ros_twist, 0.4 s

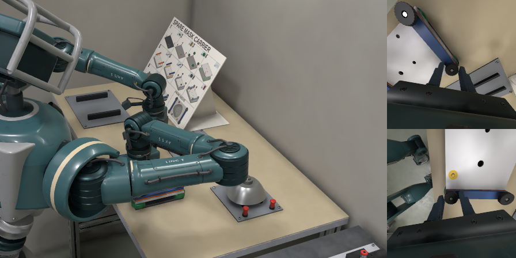R 314 -112 58, 1 -1 -100, 99 -16 1, 36. L 505 24 59, 0 1 -100, 95 30 1, 36. Base. Camera -585 -1004 1002, 68 54 -50, 65 -76 6

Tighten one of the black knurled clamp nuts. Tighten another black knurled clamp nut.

right_twist: {linear: {x: 0.005, y: 0.001, z: -0.001}, angular: {x: -0.02, y: 0.00, z: 2.21}}
right_gripper: {position: 0.036}
left_twist: {linear: {x: 0.002, y: 0.000, z: 0.000}, angular: {x: -0.01, y: -0.02, z: 2.18}}
left_gripper: {position: 0.036}
cmd_vel: {linear: {x: 0.000, y: 0.000}, angular: {z: 0.000}}
